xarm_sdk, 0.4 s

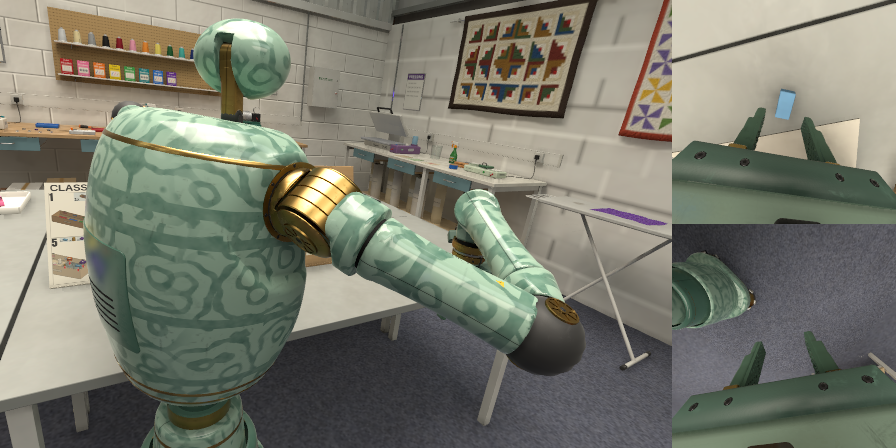R 378 -342 992, 0 -1 -100, 87 -50 0, 55. L 206 733 871, 0 -1 -100, 74 -68 0, 51. Base. Camera -300 -586 1368, 71 63 -31, 68 -72 10
right.set_servo_cartesian([377.9, -342.3, 992.2, 179.9, 0.6, 59.9])
right.set_gripper_position(428)
left.set_servo_cartesian([206.4, 733.5, 871.3, 179.9, 0.5, 47.4])
left.set_gripper_position(392)
base.move(0.0, 0.0, 0.0)

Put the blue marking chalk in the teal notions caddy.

right.set_servo_cartesian([377.6, -342.6, 992.2, 179.9, 0.6, 59.9])
left.set_servo_cartesian([206.9, 733.1, 862.5, 180.1, 0.1, 47.2])
left.set_gripper_position(354)
base.move(-0.1, 0.0, 0.0)
